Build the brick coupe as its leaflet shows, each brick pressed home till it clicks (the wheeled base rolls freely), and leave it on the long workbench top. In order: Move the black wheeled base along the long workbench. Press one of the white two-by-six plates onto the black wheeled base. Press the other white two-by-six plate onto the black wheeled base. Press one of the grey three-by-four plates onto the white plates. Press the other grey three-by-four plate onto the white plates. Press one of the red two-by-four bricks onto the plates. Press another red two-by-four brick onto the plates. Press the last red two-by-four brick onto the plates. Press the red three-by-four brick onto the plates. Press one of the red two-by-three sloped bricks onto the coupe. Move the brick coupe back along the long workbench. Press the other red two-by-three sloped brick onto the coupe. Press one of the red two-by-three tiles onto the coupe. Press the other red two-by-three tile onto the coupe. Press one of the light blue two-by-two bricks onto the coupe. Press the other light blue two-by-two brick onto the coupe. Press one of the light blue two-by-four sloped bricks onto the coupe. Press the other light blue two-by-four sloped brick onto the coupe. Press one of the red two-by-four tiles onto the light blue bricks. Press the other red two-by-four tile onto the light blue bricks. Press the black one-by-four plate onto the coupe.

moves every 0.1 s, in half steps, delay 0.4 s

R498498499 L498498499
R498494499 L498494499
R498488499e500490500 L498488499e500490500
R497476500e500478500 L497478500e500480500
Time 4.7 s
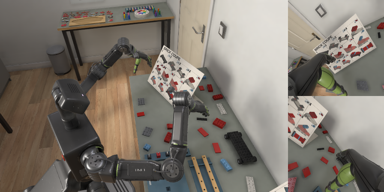C542 R555711437500600500584500554096t515488623i521606624m504606625r487607622l472604602e520706363 L490698531500600500416500446096t515512623i521394624m504394625r487393622l472396602e418703534

R497466500e500468500 L497466500e500470500
R498458499e500462503 L497458498e500462500
R498450499e500456503 L497450498e501454498
R498450499e499456504 L498450499e504454498
R498454499e500458503 L498454499e503458500
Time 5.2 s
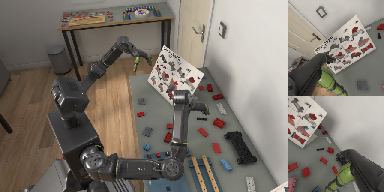C542 R555707438500600500584500554096t515488623i521606624m504606625r487607622l472604602e520703363 L490695531500600500416500446096t515512623i521394624m504394625r487393622l472396602e418701534

R498454499e500456500 L497454500e500458500
R498456499e500458500 L497456500e500458500
R497454498e500460503 L498456499e501458498
R496462499e500464503 L498462499e500464500
R497460500e502462501 L497460498e500464500
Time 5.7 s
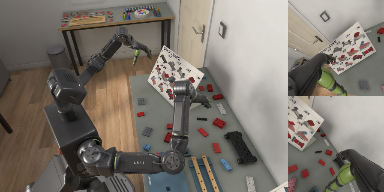C542 R555695438500600500584500554096t515488623i521606624m504606625r487607622l472604602e520691364 L490682531500600500416500446096t515512623i521394624m504394625r487393622l472396602e418689534

R498456499e500458500 L497456498e500460500
R498454499e499458502 L498456499e503458500
R498460499e500462500 L497458500e500460500
R498460499e502462501 L497458500e500460500
R497456498e500458503 L498456499e501458498
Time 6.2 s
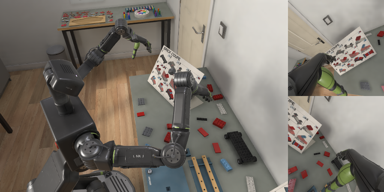C542 R555683438500600500584500554096t515488623i521606624m504606625r487607622l472604602e520680364 L490671531500600500416500446096t515512623i521394624m504394625r487393622l472396602e418677534

R496460499e500464503 L497462498e503464500
R498462499e500464503 L497462498e503464500
R498456499e500458503 L498456499e501458498
R498462499e500464500 L497462500e500464500
R496462499e500464503 L496462499e502466501
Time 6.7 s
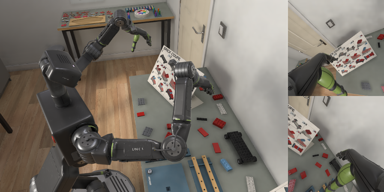C542 R555672437500600500584500554096t515488623i521606624m504606625r487607622l472604602e520668363 L490659531500600500416500446096t515512623i521394624m504394625r487393622l472396602e418666534

R496460499e500460500 L497460498e500462500
R498466499e500466500 L498466499e500466500
R498476499e500476500 L498476499e499476502
R497486500 L498486499
hold
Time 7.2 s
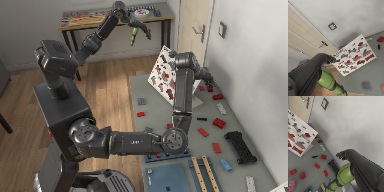C542 R555661438500600500584500554096t515488623i521606624m504606625r487607622l472604602e520658363 L490649531500600500416500446096t515512623i521394624m504394625r487393622l472396602e418655534

R497498498
hold
hold
hold
hold
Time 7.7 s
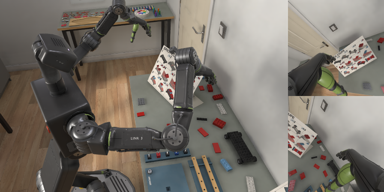C542 R555658438500600500584500554096t515488623i521606624m504606625r487607622l472604602e520653363 L490645531500600500416500446096t515512623i521394624m504394625r487393622l472396602e418650534

R496498502502500501500
R491502508505498504500
R486506512510496507500e501502498 L496498499
R482508517512494511500e499506492
R479508521516494515500e499506492
R472510524518496519500e499512492
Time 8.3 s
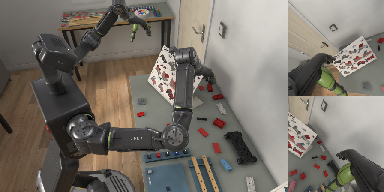C542 R555658438499600501584500554096t515488623i521606624m504606625r487607622l472604602e520653363 L490645531500600500416500446096t515512623i521394624m504394625r487393622l472396602e418650534

R467504527523496523500e498510489
R463506529527494528500e498514486
R457504533529494532500e498516486
R452498534531496536500e498516489
R449492534534498541500e498518483
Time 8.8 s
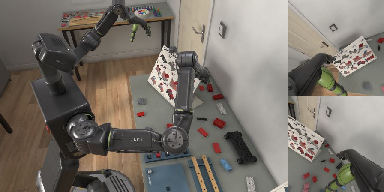C542 R549660445485598515581504558096t515488623i521606624m504606625r487607622l472604602e520654361 L490645531500600500416500446096t515512623i521394624m504394625r487393622l472396602e418650534

R447484530537500548500e498516483
R448474526537502553500e496520482
R453464522538504559500e496518482
R458454519540506566500e494518478
R470448513538508572500e494520481
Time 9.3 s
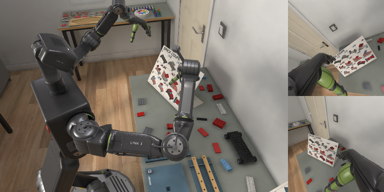C542 R535660455453579540576513563096t515488623i521606624m504606625r487607622l472604602e520658357 L490645531500600500416500446096t515512623i521394624m504394625r487393622l472396602e418650534

R485438506536510578500e493516477
R501438498534514584500e491518473
R520432490535516589500e491518476
R536432482534518594500e491516478
R552434474532518600500e490518477
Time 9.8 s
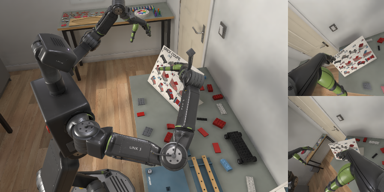C542 R524646461425520563565534568096t515488623i521606624m504606625r487607622l472604602e518663350 L490645531500600500416500446096t515512623i521394624m504394625r487393622l472396602e418650534

R564434468531514604500e492510481
R573438463532512610500e492506481
R574450458533508613500e492504481
R577466455531504614500e492506484
R577486455530502616500e492504484
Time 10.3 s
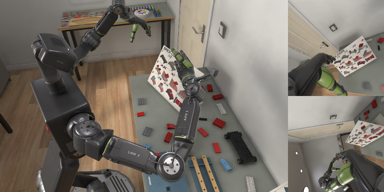C542 R535625457456439567534558574096t515488623i521606624m504606625r487607622l472604602e515667343 L490645531500600500416500446096t515512623i521394624m504394625r487393622l472396602e418650534

R570510458529500617500
R558532463529498615500
R547550468527498613500
R532566474525498612500e492502484
R514576478522500610500e494504491
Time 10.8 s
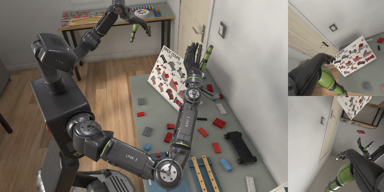C542 R560616445545423545479540589096t515488623i521606624m504606625r487607622l472604602e513667337 L490645531500600500416500446096t515512623i521394624m504394625r487393622l472396602e418650534

R497586480517500606500
R482588481513502602500
R469588481508506599500
R459588479504510594500
R451584475498512586500
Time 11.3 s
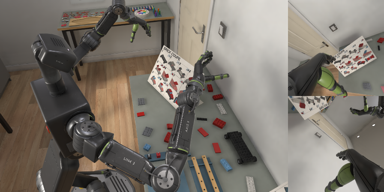C542 R572636437594495535465483592096t515488623i521606624m504606625r487607622l472604602e510667332 L490645531500600500416500446096t515512623i521394624m504394625r487393622l472396602e418650534

R448574473490512576500
R446562472488510566500e500502503
R445554471485510559500
R446546469483508552500
R449534469483508545500
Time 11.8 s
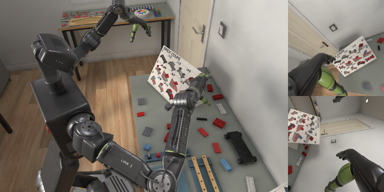C542 R561664430566569528501462592096t515488623i521606624m504606625r487607622l472604602e508666328 L490645531500600500416500446096t515512623i521394624m504394625r487393622l472396602e418650534

R451528473485508539500
R454522475486506535500
R458516476488504529500
R466512479489504522500
R472508484490502517500
